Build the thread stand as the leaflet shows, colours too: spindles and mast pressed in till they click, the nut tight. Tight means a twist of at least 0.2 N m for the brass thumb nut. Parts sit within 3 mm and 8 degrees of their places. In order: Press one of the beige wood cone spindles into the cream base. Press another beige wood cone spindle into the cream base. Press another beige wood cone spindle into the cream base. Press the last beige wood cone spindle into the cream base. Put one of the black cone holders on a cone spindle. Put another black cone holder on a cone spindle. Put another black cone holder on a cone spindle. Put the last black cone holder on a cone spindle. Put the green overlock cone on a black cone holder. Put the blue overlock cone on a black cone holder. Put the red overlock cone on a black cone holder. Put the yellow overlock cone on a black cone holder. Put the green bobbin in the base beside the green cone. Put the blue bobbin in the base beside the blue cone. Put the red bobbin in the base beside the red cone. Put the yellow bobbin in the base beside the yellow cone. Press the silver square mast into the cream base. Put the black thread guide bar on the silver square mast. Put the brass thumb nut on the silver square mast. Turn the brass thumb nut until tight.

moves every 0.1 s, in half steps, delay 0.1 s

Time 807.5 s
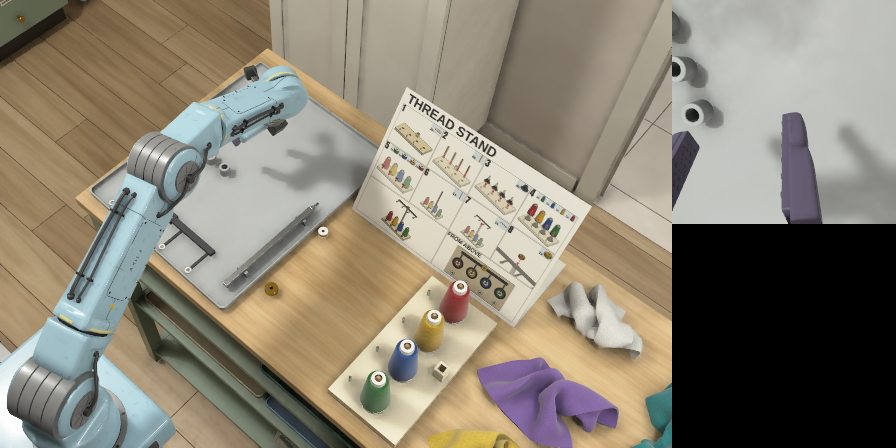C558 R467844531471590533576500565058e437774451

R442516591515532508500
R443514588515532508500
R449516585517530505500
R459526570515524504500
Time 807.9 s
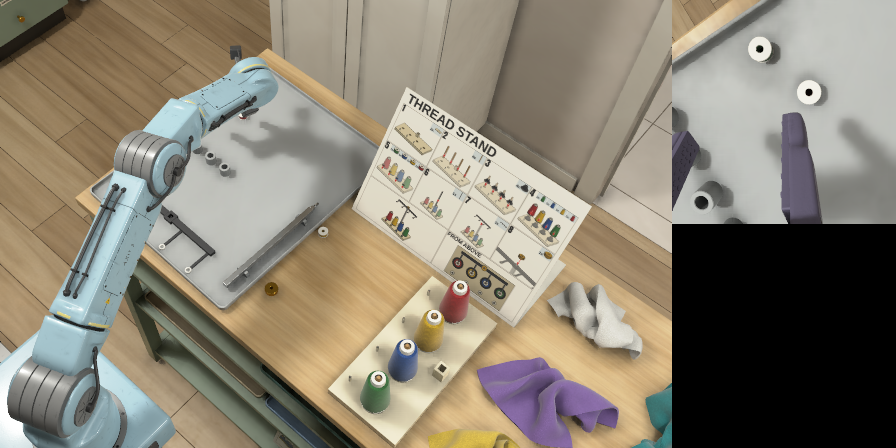C558 R454848551475584549589501545058e429781458

R471532547511516502500
R487532522506508501500
R497528507
R500516500
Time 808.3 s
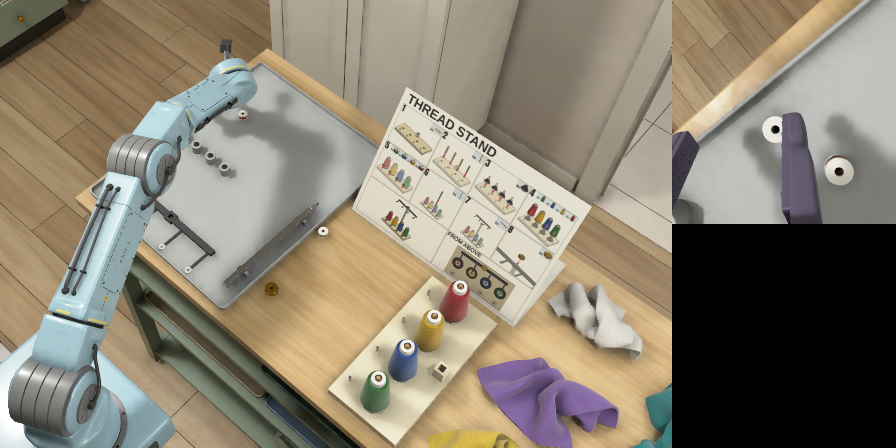C558 R447854562480579558595501532058e425789462

hold
hold
R502518498500500500478
R504534497
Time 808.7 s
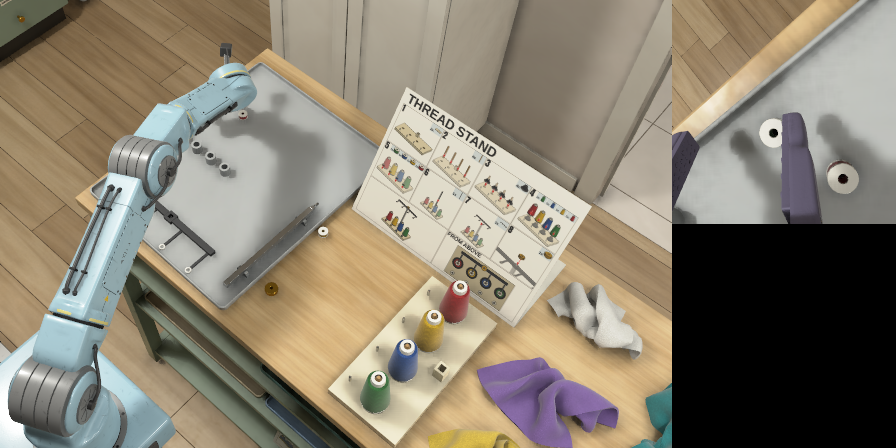C558 R447856562480579558595500532058e425789462

R502534498
R498524498
R498514498
hold
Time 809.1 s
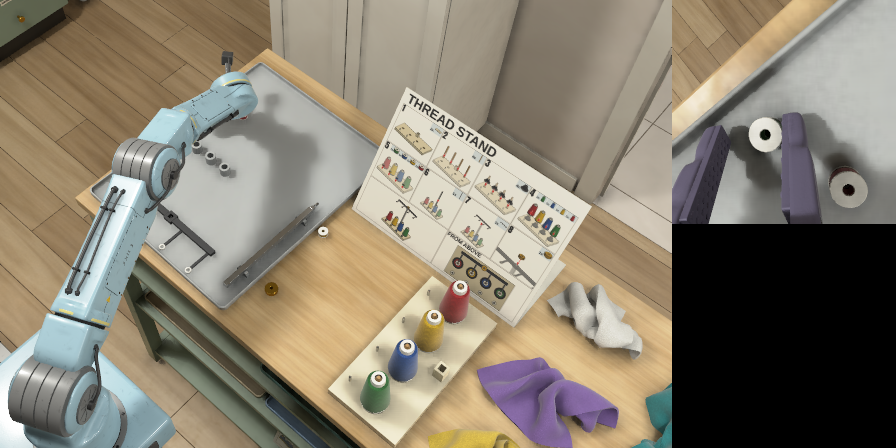C558 R447863562480579558595500532036e426792463

hold
hold
R500500500500500498464
hold
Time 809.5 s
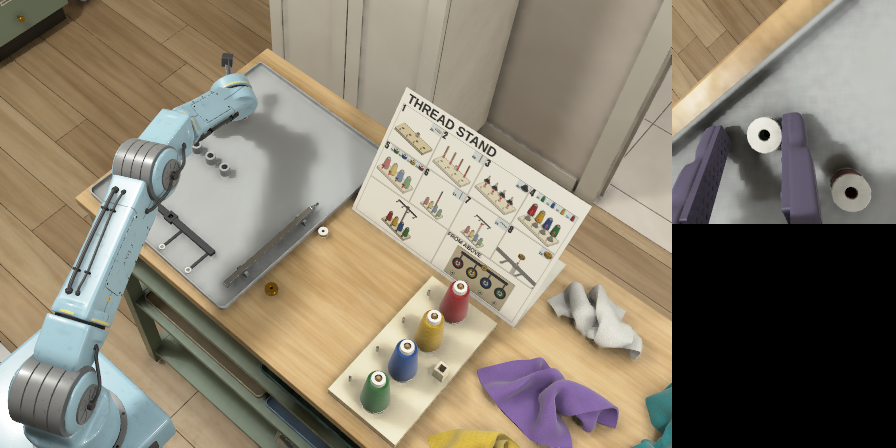C558 R447863561480579558595500532036e426793463

hold
hold
hold
hold
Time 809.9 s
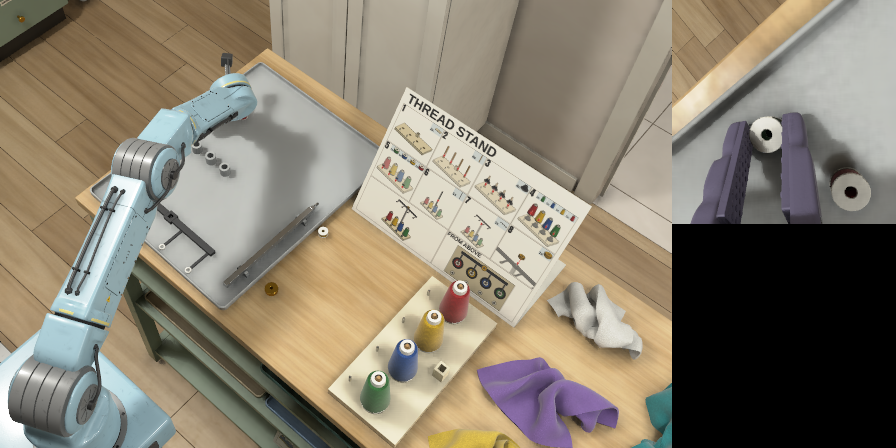C558 R447863561480579558595500532020e425793463

R500496500
R500482500
R500468500
R498468500
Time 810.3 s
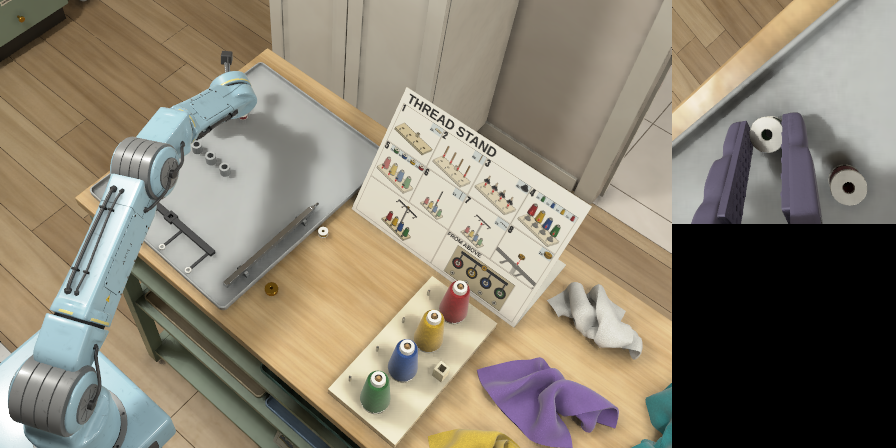C558 R447861561480579558595500532020e425791463

R498476500
R500488500
hold
hold
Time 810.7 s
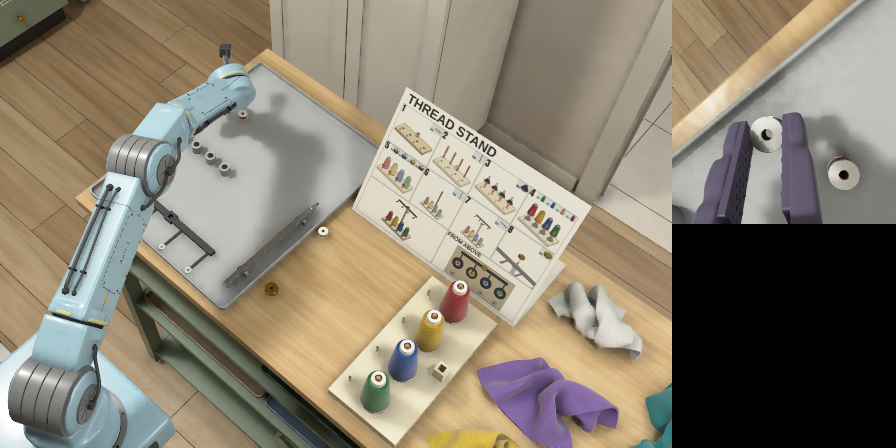C558 R446856561480579558595500532020e425788462

hold
R504492485500492500500
R511488468500484500500
R518490450500474502500
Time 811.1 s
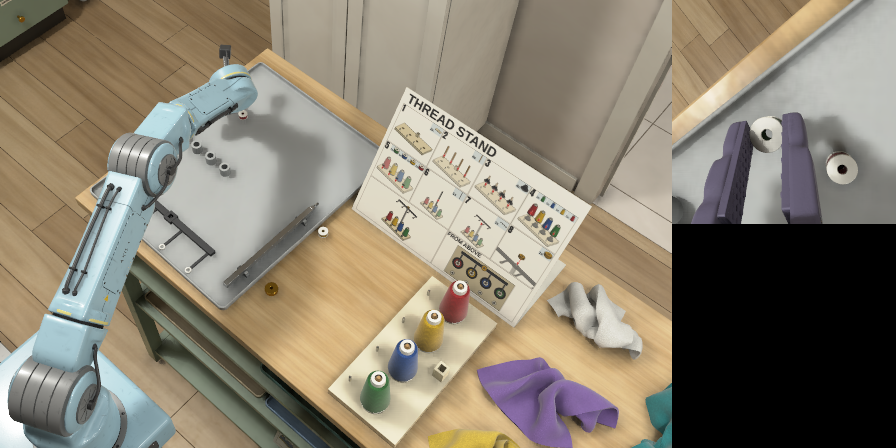C558 R447855559478579557593499536020e425787461

R520496438500466502500
R521498432500464500500
R521498430498464500500
R523500427498462500500
